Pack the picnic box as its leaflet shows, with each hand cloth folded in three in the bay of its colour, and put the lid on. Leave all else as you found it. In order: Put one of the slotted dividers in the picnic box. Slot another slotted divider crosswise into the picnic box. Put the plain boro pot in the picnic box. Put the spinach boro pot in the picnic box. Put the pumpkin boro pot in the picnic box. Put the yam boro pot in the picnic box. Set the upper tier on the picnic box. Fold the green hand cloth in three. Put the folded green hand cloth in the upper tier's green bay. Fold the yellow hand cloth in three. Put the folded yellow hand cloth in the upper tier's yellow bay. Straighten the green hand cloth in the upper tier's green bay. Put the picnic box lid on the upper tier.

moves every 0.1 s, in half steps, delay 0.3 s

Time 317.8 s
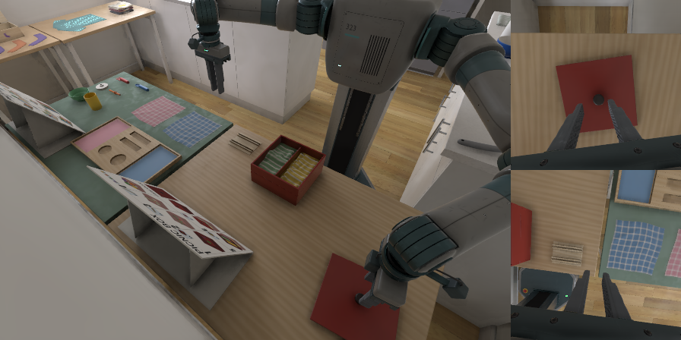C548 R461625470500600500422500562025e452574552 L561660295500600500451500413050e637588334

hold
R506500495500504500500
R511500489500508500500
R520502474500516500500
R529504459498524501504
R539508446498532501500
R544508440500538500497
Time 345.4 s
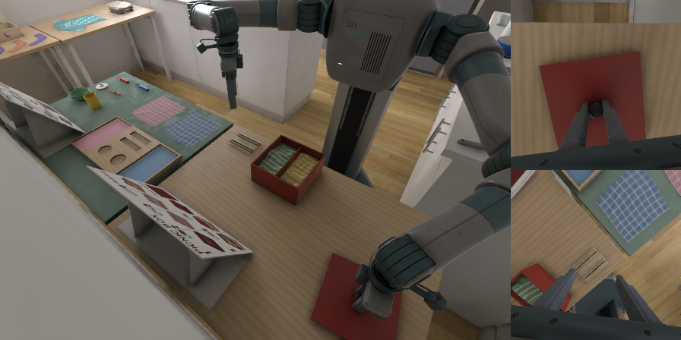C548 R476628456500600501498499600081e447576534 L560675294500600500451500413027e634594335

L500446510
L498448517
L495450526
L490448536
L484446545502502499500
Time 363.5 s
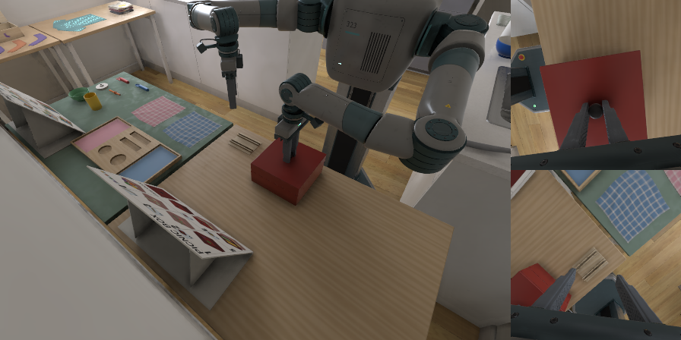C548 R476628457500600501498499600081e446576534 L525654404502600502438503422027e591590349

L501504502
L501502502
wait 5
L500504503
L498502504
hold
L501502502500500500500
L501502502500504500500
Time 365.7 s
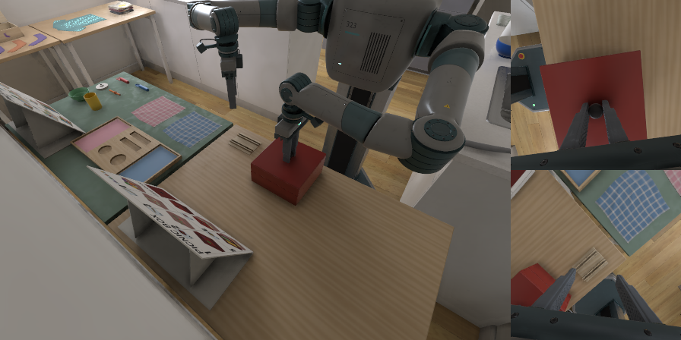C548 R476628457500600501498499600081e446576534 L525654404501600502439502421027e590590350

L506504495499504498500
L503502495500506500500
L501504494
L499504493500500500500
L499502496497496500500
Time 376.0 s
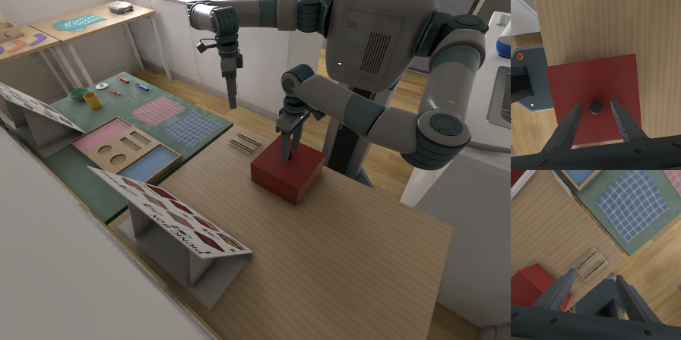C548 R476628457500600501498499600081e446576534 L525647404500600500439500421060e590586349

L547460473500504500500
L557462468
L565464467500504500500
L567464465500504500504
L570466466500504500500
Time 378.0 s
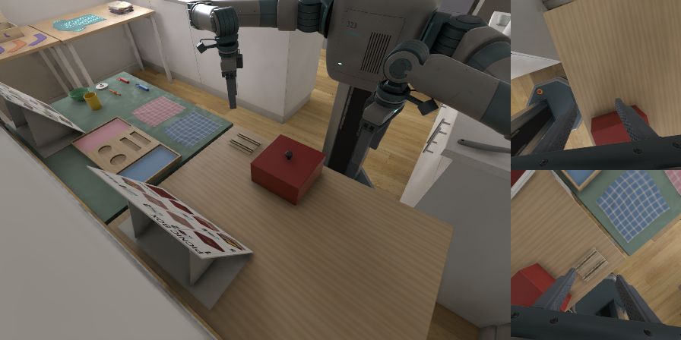C548 R476628457500600501498499600081e446576534 L576625377499600500425499433078e646574332

L503500500500500500500
hold
hold
hold
hold
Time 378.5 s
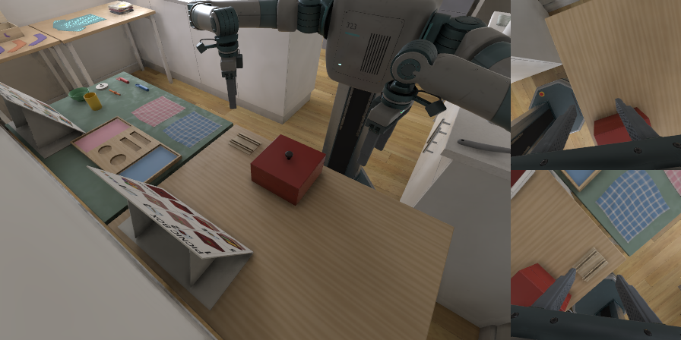C548 R476628457500600501498499600081e446576534 L578625375500600500425499434079e649573332

hold
hold
hold
hold
hold
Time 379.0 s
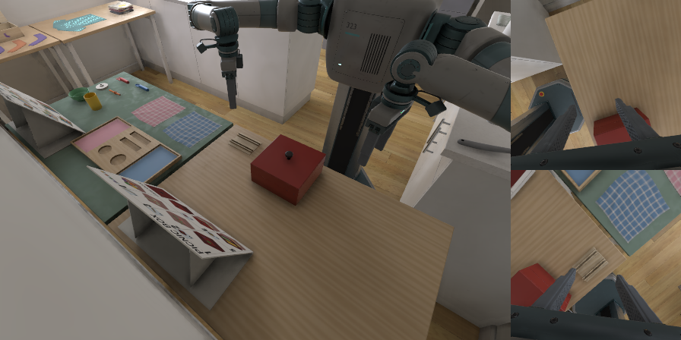C548 R476628456500600501498499600081e446576534 L578625375500600499425499434079e649573332

hold
hold
hold
hold
hold
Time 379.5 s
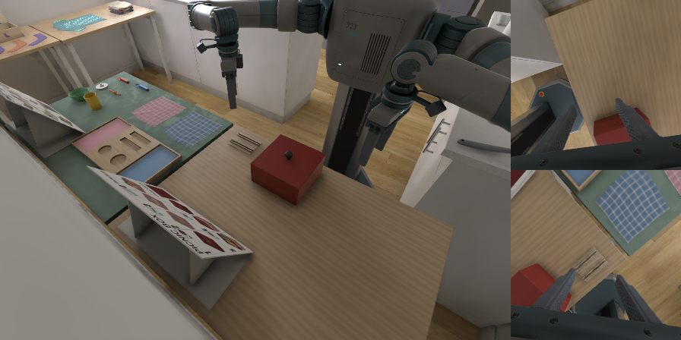C548 R476628456500600501498499600081e446576534 L578625375500600499425499434079e649573332

done
